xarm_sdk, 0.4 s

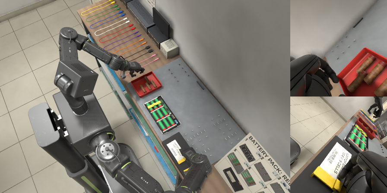R 406 -298 35, 0 4 -100, -1 100 4, 15, tips 14 20 90, 14 59 91, 5 36 63, -8 34 55, -18 33 50. L 430 271 102, 10 -1 -99, -99 10 -10, 13, tips 14 -21 90, 14 -57 92, 5 -36 62, -9 -34 55, -18 -32 50. Base. Camera 103 -617 1370, 19 49 -85, 88 -47 -7
right.set_servo_cartesian([406.3, -298.2, 35.4, 177.7, 0.0, -179.4])
right.set_gripper_position(159)
right.move_thumb(14.3, 20.0, 90.2)
right.move_index(14.2, 59.1, 91.2)
right.move_middle(5.5, 36.2, 62.6)
right.move_ring(-8.2, 34.2, 55.5)
right.move_little(-18.0, 33.1, 49.7)
left.set_servo_cartesian([429.8, 270.5, 101.8, -174.0, -0.1, -95.5])
left.set_gripper_position(134)
left.move_thumb(14.1, -21.4, 90.1)
left.move_index(14.3, -57.2, 91.5)
left.move_middle(5.3, -36.2, 62.1)
left.move_ring(-8.6, -34.1, 55.3)
left.move_little(-18.2, -32.3, 50.3)
base.move(0.0, 0.0, 0.0)

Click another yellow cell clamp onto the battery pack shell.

right.set_servo_cartesian([406.3, -298.3, 35.3, 177.7, 0.0, -179.4])
right.set_gripper_position(80)
right.move_thumb(14.3, 25.0, 90.2)
right.move_index(14.3, 52.5, 91.3)
right.move_middle(5.5, 36.2, 62.7)
right.move_ring(-8.2, 34.2, 55.6)
right.move_little(-17.7, 33.2, 49.4)
left.set_servo_cartesian([429.8, 270.6, 101.8, -174.0, -0.2, -95.5])
left.set_gripper_position(131)
left.move_thumb(14.2, -21.6, 90.2)
left.move_index(14.4, -57.0, 91.5)
left.move_middle(5.3, -36.2, 61.8)
left.move_little(-17.9, -32.3, 50.5)
base.move(0.0, -0.1, 0.0)
